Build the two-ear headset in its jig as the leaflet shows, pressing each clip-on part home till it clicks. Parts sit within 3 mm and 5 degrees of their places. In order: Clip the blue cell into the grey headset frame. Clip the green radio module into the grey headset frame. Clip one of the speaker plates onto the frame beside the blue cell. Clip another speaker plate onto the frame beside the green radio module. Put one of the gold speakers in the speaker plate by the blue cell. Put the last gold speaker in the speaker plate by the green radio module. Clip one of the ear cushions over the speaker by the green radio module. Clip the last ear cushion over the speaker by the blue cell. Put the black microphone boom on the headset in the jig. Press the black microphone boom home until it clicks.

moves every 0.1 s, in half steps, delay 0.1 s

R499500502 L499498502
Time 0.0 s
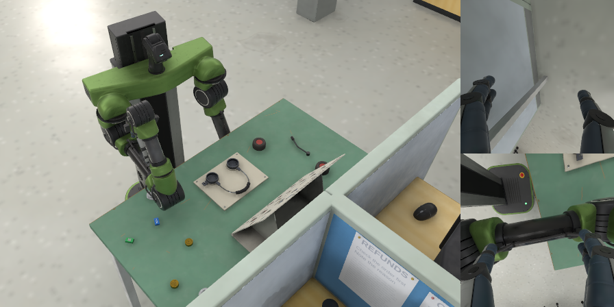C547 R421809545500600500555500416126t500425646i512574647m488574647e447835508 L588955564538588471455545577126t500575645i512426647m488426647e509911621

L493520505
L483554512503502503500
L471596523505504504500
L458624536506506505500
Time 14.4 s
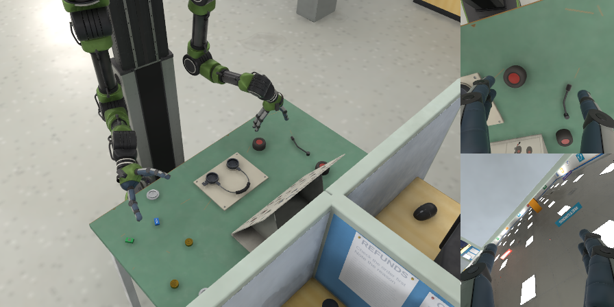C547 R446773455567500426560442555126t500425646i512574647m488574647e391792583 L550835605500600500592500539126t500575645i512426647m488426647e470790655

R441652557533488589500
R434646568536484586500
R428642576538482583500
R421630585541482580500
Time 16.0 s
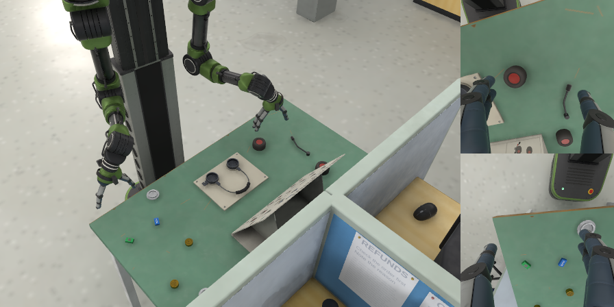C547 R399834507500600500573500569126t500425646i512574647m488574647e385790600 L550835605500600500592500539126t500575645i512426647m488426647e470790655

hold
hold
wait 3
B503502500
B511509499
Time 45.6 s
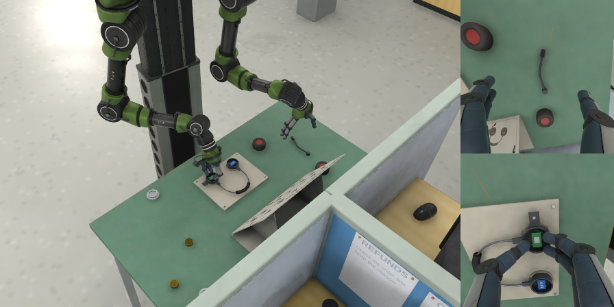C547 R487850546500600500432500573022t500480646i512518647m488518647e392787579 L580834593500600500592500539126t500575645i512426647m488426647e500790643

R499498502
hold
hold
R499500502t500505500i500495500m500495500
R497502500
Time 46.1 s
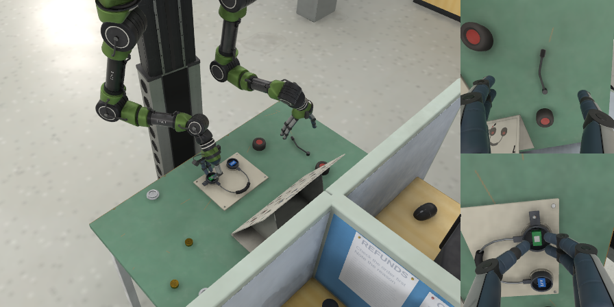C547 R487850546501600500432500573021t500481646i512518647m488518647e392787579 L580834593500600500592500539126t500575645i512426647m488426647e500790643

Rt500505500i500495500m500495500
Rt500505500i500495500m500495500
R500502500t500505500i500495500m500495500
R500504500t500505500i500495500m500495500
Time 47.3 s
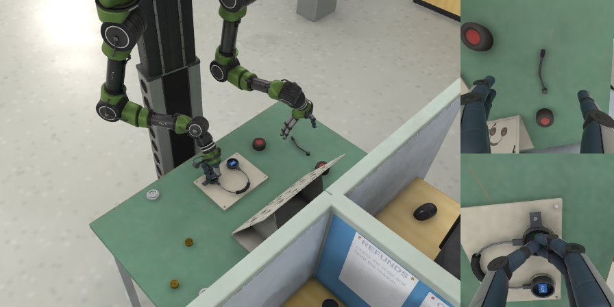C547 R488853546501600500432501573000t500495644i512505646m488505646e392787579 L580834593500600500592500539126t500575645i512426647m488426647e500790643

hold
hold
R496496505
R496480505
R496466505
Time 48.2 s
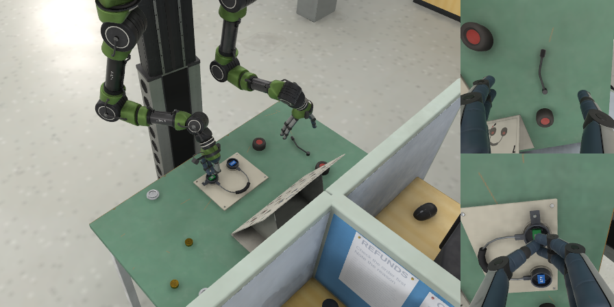C547 R487847546501600500432500573000t500495645i512505646m488505646e391787579 L580834593500600500592500539126t500575645i512426647m488426647e500790643

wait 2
Rt500499501i500501501m500501501
Rt500485505i500516506m500514505
Rt500456507i500538507m500538507
Rt500446503i500560501m500561501
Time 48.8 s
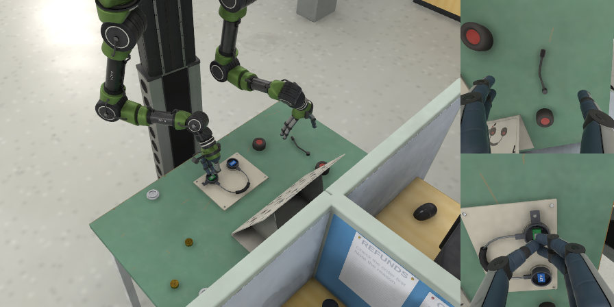C547 R487847546500600500432500573023t500480650i512520651m488519651e391787579 L580834593500600500592500539126t500575645i512426647m488426647e500790643

Rt500448497i500545498m500549498
Rt500468494i500527496m500530495
Rt500482495i500517495m500517495
hold
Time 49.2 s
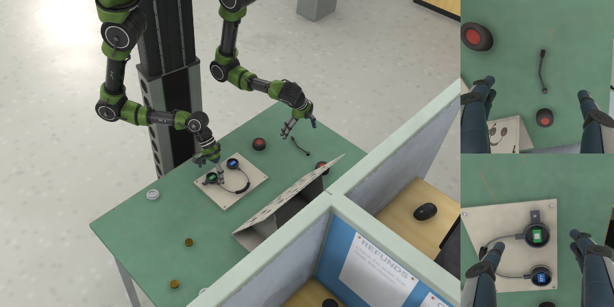C547 R487847546500600500432500573118t500430648i512564650m488566649e391787579 L580834593500600500592500539126t500575645i512426647m488426647e500790643

Rm500506498
R483494496499510502500t500507499i500494499m500493499
R456482487499528502500t500511499i500489499m500489499
R424476475500554500500t500511499i500490499m500489499
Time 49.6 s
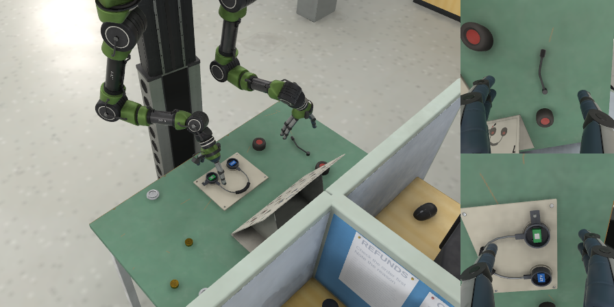C547 R486847546500600500434500575122t500430646i512568647m488568647e390787579 L580834593500600500592500539126t500575645i512426647m488426647e500790643

R395480464500578500500t500511499i500490499m500489499
R380490459500596500500t500512500i500489500m500488500
R376496458499606502500t500513500i500488500m500487500
R380496459499610502500t500513500i500488500m500487499
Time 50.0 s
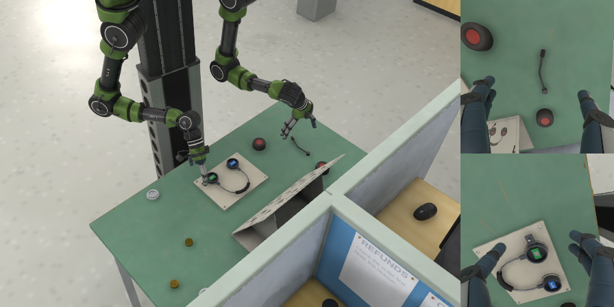C547 R467844540501600500479500598089t500447645i512553647m488552646e382783586 L579834593500600500592500539126t500575645i512426647m488426647e500790643

R386496462499612502500t500512495i500488495m500487494
R393496463499612502500t500512490i500488491m500487489
R396498465499612502500t500513485i500486485m500487486
R399502468500612503500t500512489i500489489m500489490
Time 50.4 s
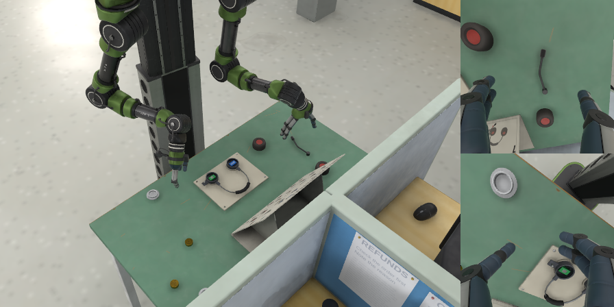C547 R451843534501600500533499594060t500461639i512538640m488536638e383781595 L580834593500600500592500539126t500575645i512426647m488426647e500790643

R399504471500612503500t500501500i500501500m500501500
R404520472500612503500t500502499i500501500m500500499
R409544471500608503500t500502497i500497497m500498498
R427562478500592503500t500502496i500497496m500497497
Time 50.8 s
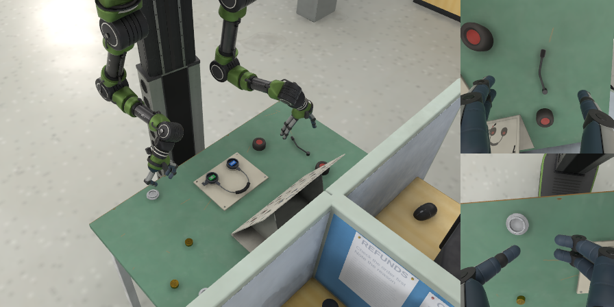C547 R435845530501600500582499557048t500467633i512533635m488531633e394782604 L580834593500600500592500539126t500575645i512426647m488426647e500790643

R450568485500564503500t500502498i500497497m500498498
R474554494499538502500
R488534498t500504499i500497499m500498499
Rt500502500i500498500m500499500
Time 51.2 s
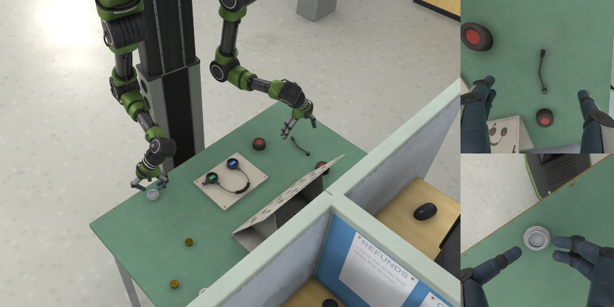C547 R427855527500600500597500524042t500470630i512529631m488529630e401784604 L580834593500600500592500539126t500575645i512426647m488426647e500790643

Rt500502499m500498500
Rt500500501m500500501
hold
Rt500499500
hold
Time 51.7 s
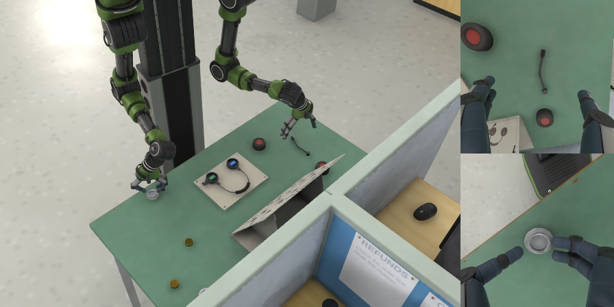C547 R427856527500600500597500523040t500471629i512528631m488528631e401784604 L580834593500600500592500539126t500575645i512426647m488426647e500790643

hold
R501520498
R503538497
R504540498
R503528500t500504500i500496500m500495499
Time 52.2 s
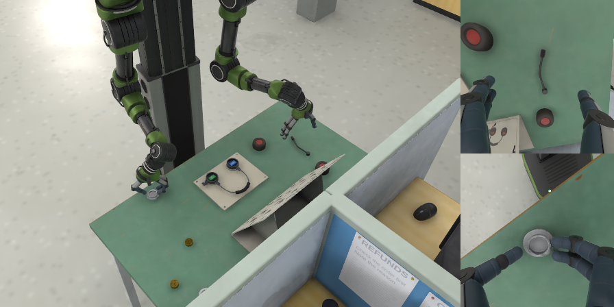C547 R427860527500600500597500523040t500471629i512528631m488528631e402785603 L580834593500600500592500539126t500575645i512426647m488426647e500790643

Rt500505500i500495500
R500506500i500495500m500495500
Rt500499500i500495500m500496500
Rt500499500m500496500
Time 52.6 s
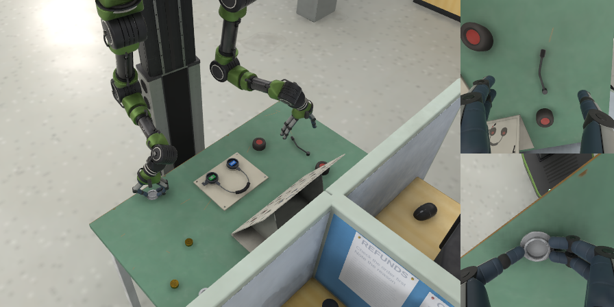C547 R428861527500600500597500523032t500473629i512522630m488523630e402785603 L580834593500600500592500539126t500575645i512426647m488426647e500790643

R499504502i500496500m500496500
Rt500501500i500500501m500500501
R496498502t500504499i500499500m500499500
R497486500500502500500t500507498i500498499m500498499
R503454503500518500500m500497499
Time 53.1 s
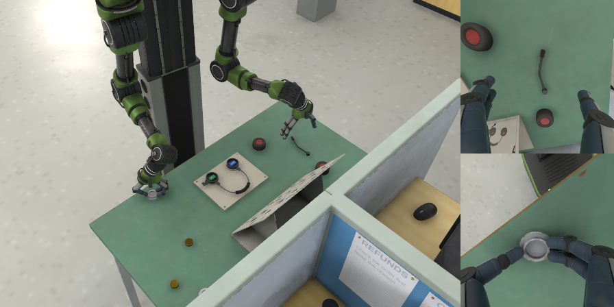C547 R428861527500600500597500523031t500473629i512521630m488522630e402785603 L580835593500600500592500539126t500575645i512426647m488426647e500790643

R518422500498532499500i500496499m500496499
R557408488489534488500
R600414474480526478500m500495498
R636436468473518467500
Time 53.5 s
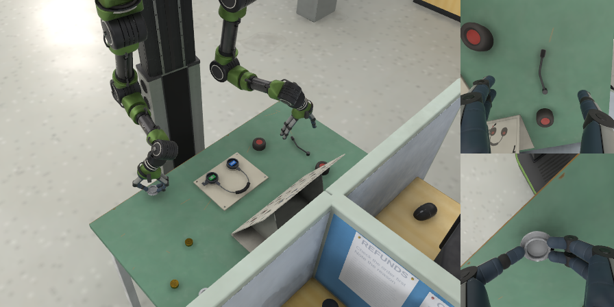C547 R433850526502600496600498508031t500474629i512522630m488522631e401786600 L580834593500600500592500539126t500575645i512426647m488426647e500790643

R657456475474518460500
R667472491480526455500
R672480506490538450500
R674484526502554447500
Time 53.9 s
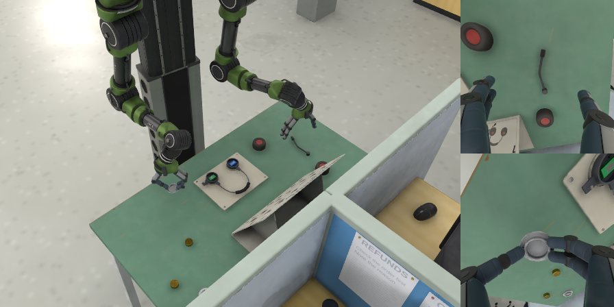C547 R458842521522596480597477498031t500474629i512521630m488522630e400788589 L580834593500600500592500539126t500575645i512426647m488426647e500790643

R670488540514570446500
R653494557527584452500
R632498569539592460500
R605502583552596473500
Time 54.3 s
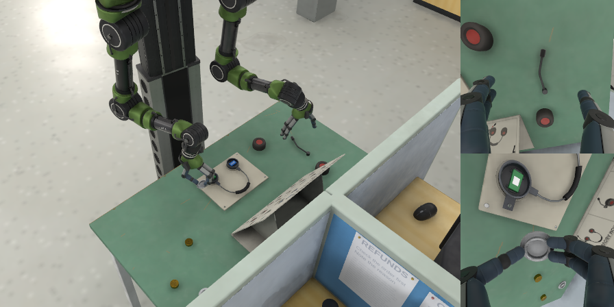C547 R486841527538588473579454460031t500474629i512521630m488522630e406791581 L580834593500600500592500539126t500575645i512426647m488426647e500790643

R581504594558598486500
R556506604563596503500
R540508611563594519500
R519510620556590536500
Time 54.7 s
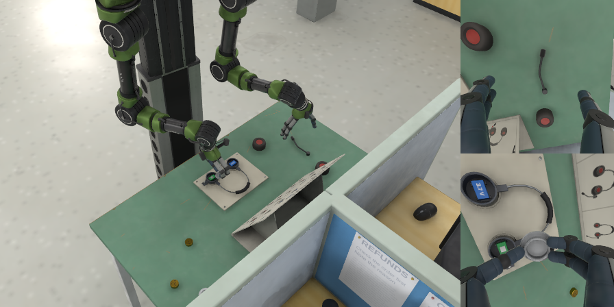C547 R499841542532593481540469414031t500474629i512521630m488522630e413792576 L580834593500600500592500539126t500575645i512426647m488426647e500790643

R511516624550586547500
R528534612538586542500
R552552591525586526500
R552558556513568513500
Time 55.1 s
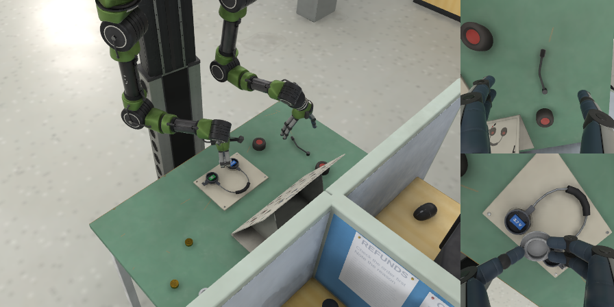C547 R503845561504600497496497400031t500474629i512521630m488522630e419792572 L580834593500600500592500539126t500575645i512426647m488426647e500790643

R534552531506544505500
R513534513503522500500
R502518504
hold
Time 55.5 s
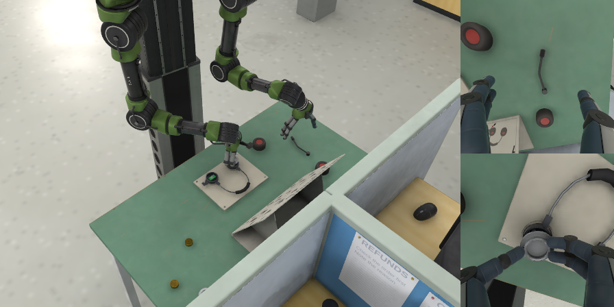C547 R509853566500600500471500404031t500474629i512521630m488522630e421792572 L580835593500600500592500539126t500575645i512426647m488426647e500790643

hold
hold
hold
hold
R498502499
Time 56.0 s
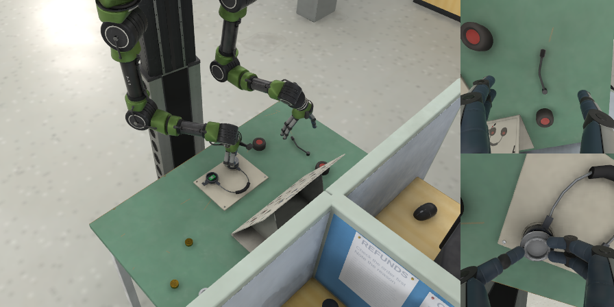C547 R509853566500600500471500404031t500474629i512521630m488522630e420792572 L580834593500600500592500539126t500575645i512426647m488426647e500790643

R500506497
R500512497
R500516497
R500518500
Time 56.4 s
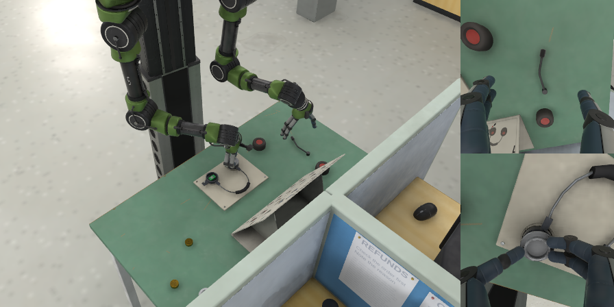C547 R509855565500600500471500404031t500474629i512521630m488522630e421792572 L580834593500600500592500539126t500575645i512426647m488426647e500790643

R500518500
R499514502
hold
hold
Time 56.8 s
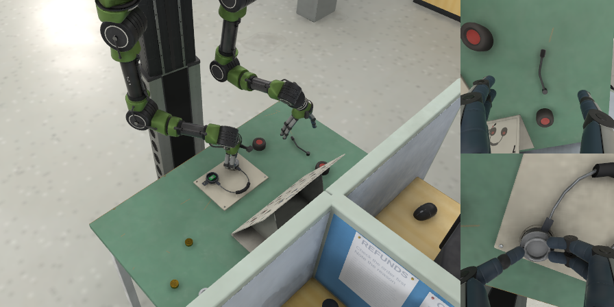C547 R509856565501600500471500404031t500474629i512521630m488522629e421792572 L579834593500600500592500539126t500575645i512426647m488426647e500790643

hold
R497504500t500503499i500498499m500498500 L498476499500498500500
R497500500t500500501i500499500m500499500 L497448497500494500500
R497496500t500498500i500501500m500501500 L495418496500490500500
R497492500t500497500i500503500m500503500 L492408494500488500500
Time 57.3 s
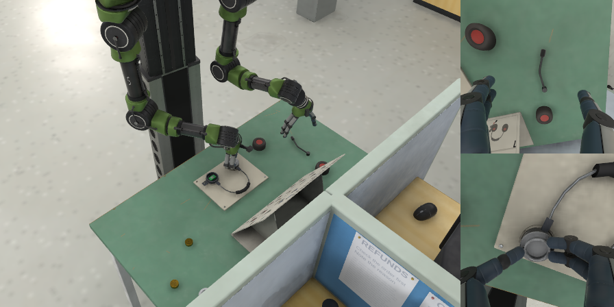C547 R509856565500600500471500404033t500473629i512522630m488523630e421792572 L579826592500600500591500542126t500575645i512426647m488426647e501791642

R499484502t500495500i500505500m500505500 L487420484500494500500
R497472500t500497500i500507500m500506500 L482444475500500500500
R496452499500502500500 L484470476
R495428493500506500500i500504501m500503501
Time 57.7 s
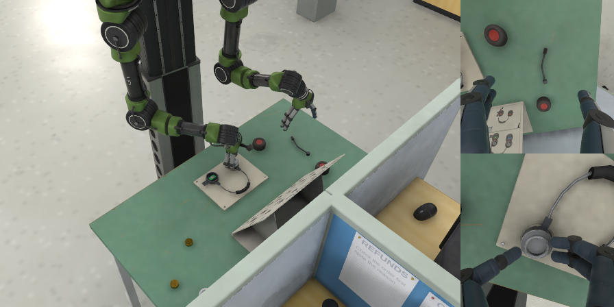C547 R509852565500600500471500404042t500469629i512528630m488528630e421792572 L577818589500600500590500543126t500575645i512426647m488426647e505791640

R494396482500514500500m500502501 L495496496
R494374461500524500500t500502501i500499501m500499501
R488380424500540500500t500502500i500498500m500499500
R483406387500554500500t500502500m500498500
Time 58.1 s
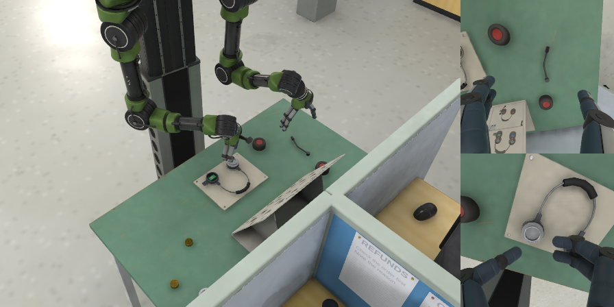C547 R508832557501600500456501410041t500471629i512528631m488528631e420792572 L577817588500600500590500543126t500575645i512426647m488426647e505791640

R479444354500566500500t500502499i500498499m500498499
R477472337499572502500t500501500i500499500m500499500
R474490329499574502500
R473496326499574502500
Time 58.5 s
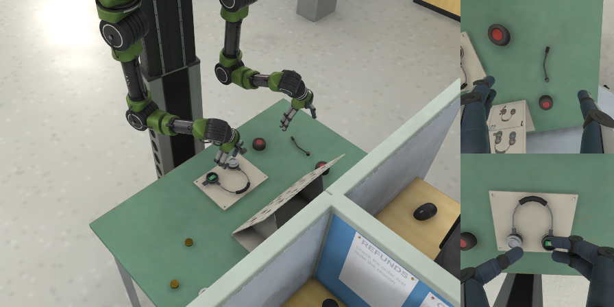C547 R504827535501600501428501430038t500472629i512527630m488527630e423792570 L577817588500600500590500543126t500575645i512426647m488426647e505791640

R473500326499574502500
R475500328497572500500
R475502328497568500500
R475500328497566500500
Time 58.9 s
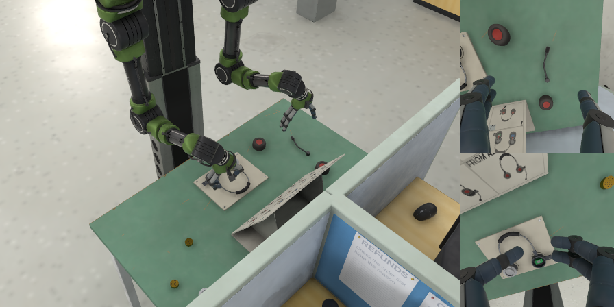C547 R500827507501600501407501464039t500472629i512527631m488527630e428791563 L577817588500600500590500543126t500575645i512426647m488426647e505791640

R472500328497562500500
R469500328497560500500
R469500328497556500500
R470498327497554500500
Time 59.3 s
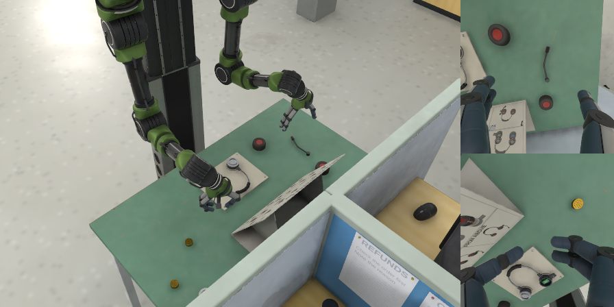C547 R495827476501600501400501501039t500472629i512527631m488527630e433789551 L577817588500600500590500543126t500575645i512426647m488426647e505791640

R472498325499550502500
R470496321499548502500
R470496324497544500500
R474494329497540500500
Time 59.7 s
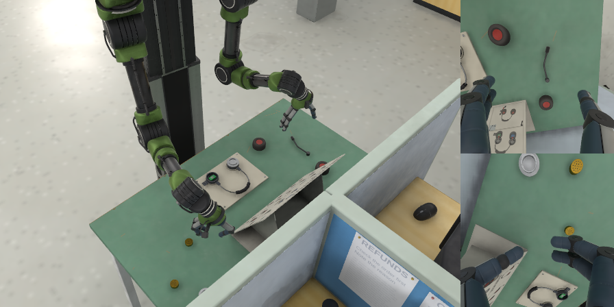C547 R490827451500600501403500525039t500472629i512527631m488527630e438781533 L577817588500600500590500543126t500575645i512426647m488426647e505791640

R476496345497534500500
R479498360497528500500
R482500388497522500500
R485500415497516500500
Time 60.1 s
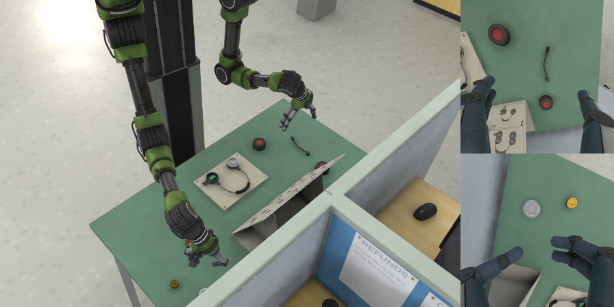C547 R486827425500600501409500542039t500472629i512527631m488527630e441770515 L577817588500600500590500543126t500575645i512426647m488426647e505791640

R491498448497510500500
R495498475
hold
hold
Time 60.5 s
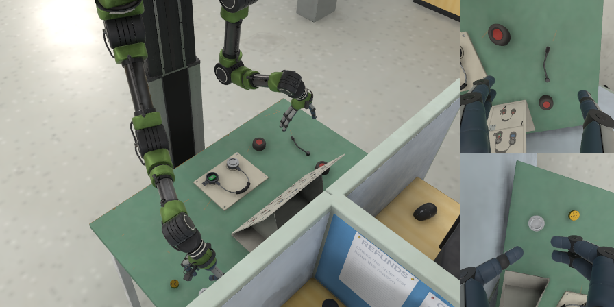C547 R485827420500600500411500545039t500472629i512527631m488527630e441765510 L577817588500600500590500543126t500575645i512426647m488426647e505791640

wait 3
R500498503
L502498501
hold
hold
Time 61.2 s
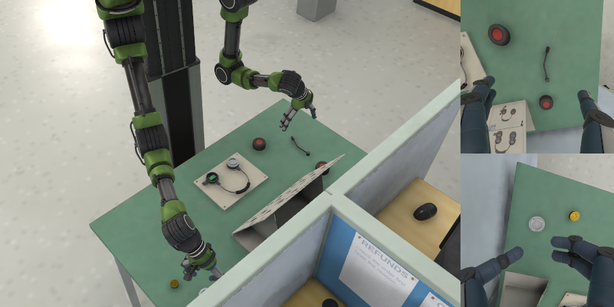C547 R485827420500600500411500545039t500472629i512527631m488527630e441765510 L577817588500600500590500543126t500575645i512426647m488426647e505791640

hold
L499502502
R500506503e501508498 L499508502e501510498
R500520503e501522498 L499524502e501524498
R500540503e501538498 L499542502e501540498
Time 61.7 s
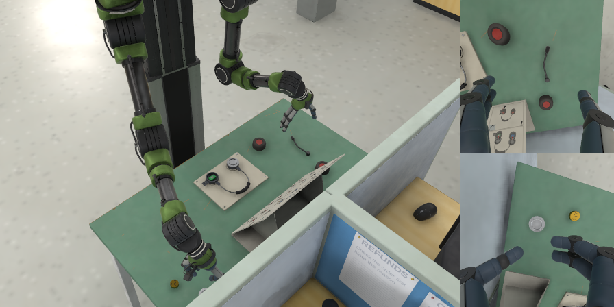C547 R485828420500600500411500545039t500472629i512527631m488527630e441766510 L577818588500600500590500543126t500575645i512426647m488426647e505792640

R499558502e501548498 L500558503e500550500
R499564502e503552497 L500564503e499554502
R499562502e501552498 L500564503e500556500
R499556502e501554498 L499558502e500556500
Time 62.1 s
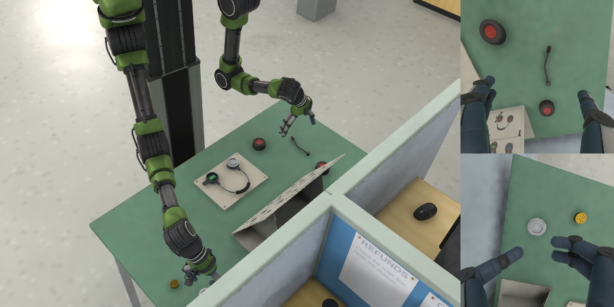C547 R485838420500600500411500545039t500472629i512527631m488527630e441775510 L577828588500600500590500543126t500575645i512426647m488426647e505801640

R500552503e501554498 L499554502e501556498
R500552503e501554498 L499552502e501556498
R500546503e501554498 L499546502e504556495
R499532502e500546500 L499534502e505548494
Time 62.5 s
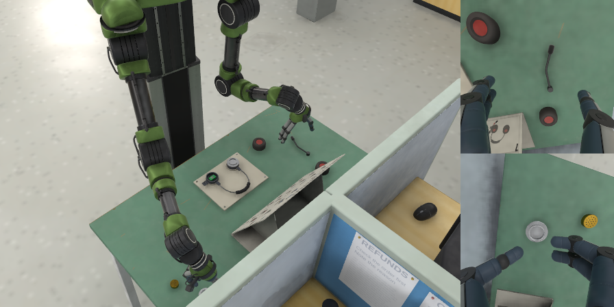C547 R485847420500600500411500545039t500472629i512527631m488527630e441784510 L577837588500600500590500543126t500575645i512426647m488426647e505810640

hold
hold
L500500503
hold
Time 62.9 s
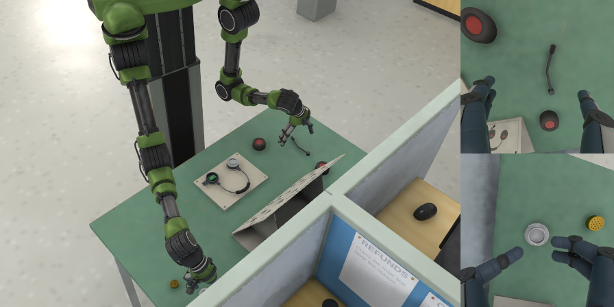C547 R485849420500600500411500545039t500472629i512527631m488527630e441788510 L577839588500600500591500543126t500575645i512426647m488426647e505814640

hold
hold
R500516503
R500532503
R503546503
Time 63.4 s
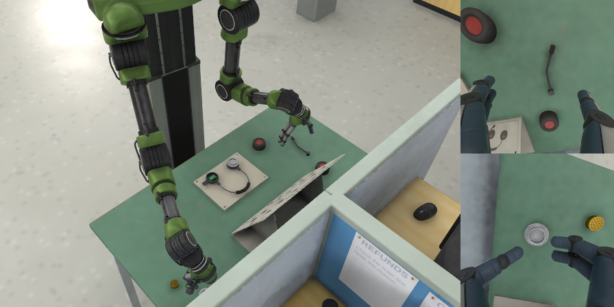C547 R485851420500600500411500545039t500472629i512527631m488527630e442787510 L577839588500600500590500543126t500575645i512426647m488426647e505814640

R502548501
R503546503
R503544503
R502532501
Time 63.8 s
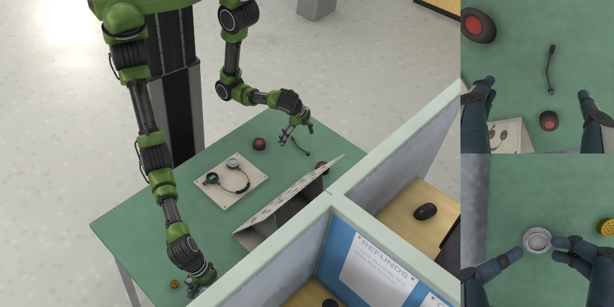C547 R486858420500600500411500545039t500472629i512527631m488527630e442785508 L577840588500600500590500543126t500575645i512426647m488426647e505814640

R502520501t500504500i500496500m500496500
Rt500505500i500495500m500495500
hold
R499504504t500499500i500495500m500495500
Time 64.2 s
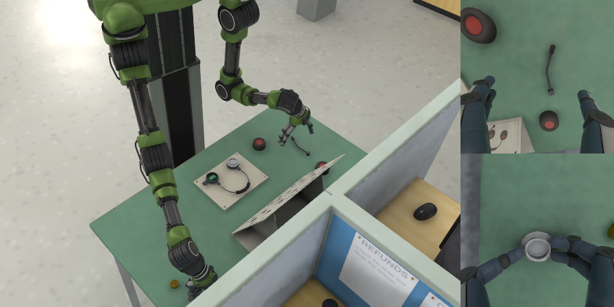C547 R486861420500600500411500545032t500474630i512523630m488524630e443784507 L577840588500600500590500543126t500575645i512426647m488426647e505814640

Rt500501499i500499500m500499500
Rt500504498i500499499m500498499
R499502504t500507497i500498499m500498499
R499496504t500508497i500497499m500497499
R498486506
R498462509
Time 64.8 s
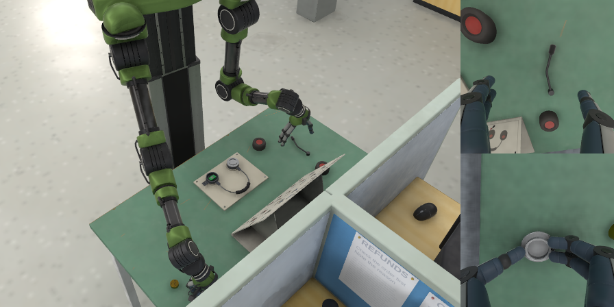C547 R486861420500600500411500545031t500475629i512523630m488523630e443785507 L577840588500600500590500543126t500575645i512426647m488426647e505814640

R498438512t500506498
R498422524
R497420544
R498432571500496500500
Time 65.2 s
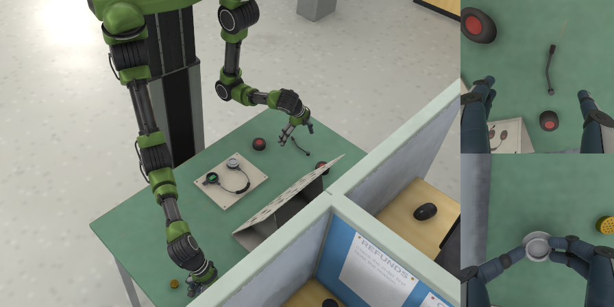C547 R486852422500600500411501545031t500475629i512523630m488524630e441790512 L577840588500600500590500543126t500575645i512426647m488426647e505814640

R500448597500494500500
R501468623500492500500
R498482642502490501500
R497492659502488501500
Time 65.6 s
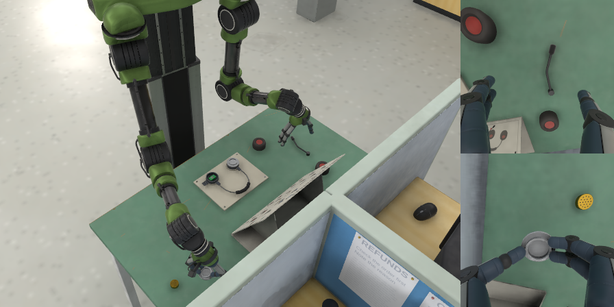C547 R486844437501600499409501542031t500475629i512523630m488524630e438801528 L577840588500600500590500543126t500575645i512426647m488426647e505814640

R497496669502486501500
R497502678502484501500
R499504682502482501500
R501506683503480500500
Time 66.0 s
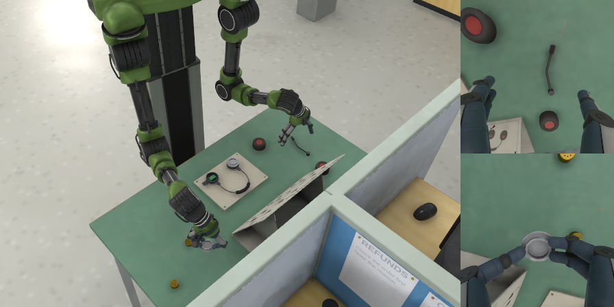C547 R487843464500600499406501535031t500475629i512523630m488524630e432811549 L577840588500600500590500543126t500575645i512426647m488426647e505814640

R502504682503476500500
R502502682503474500500
R501502683502470501500
R498502683502466501500
